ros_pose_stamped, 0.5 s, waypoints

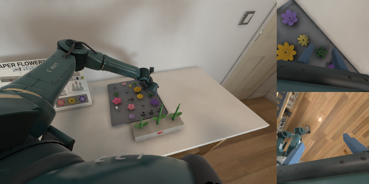R 229 -542 1149, 0 0 -100, 0 -100 0, 110. L 607 183 866, 48 -11 -87, -22 -97 0, 52. Base. Head 26 44. Camera 103 36 1357, 65 31 -70, 44 -90 0
right_pose: {position: {x: 0.2294, y: -0.5417, z: 1.1486}, orientation: {x: 1.000, y: 0.000, z: 0.000, w: 0.000}}
right_gripper: {position: 0.1100}
left_pose: {position: {x: 0.6074, y: 0.1828, z: 0.8661}, orientation: {x: 0.961, y: -0.109, z: 0.254, w: 0.028}}
left_gripper: {position: 0.0522}
base: {forward: 0.0000, left: 0.0000, turn_left: 0.000}
head: {pan: 0.453, tilt: 0.770}

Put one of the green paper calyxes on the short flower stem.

right_pose: {position: {x: 0.2295, y: -0.5417, z: 1.1486}, orientation: {x: 1.000, y: 0.000, z: 0.000, w: 0.000}}
left_pose: {position: {x: 0.6087, y: 0.1827, z: 0.8439}, orientation: {x: 0.959, y: -0.108, z: 0.260, w: 0.030}}
base: {forward: 0.0001, left: -0.0002, turn_left: 0.000}
head: {pan: 0.451, tilt: 0.769}
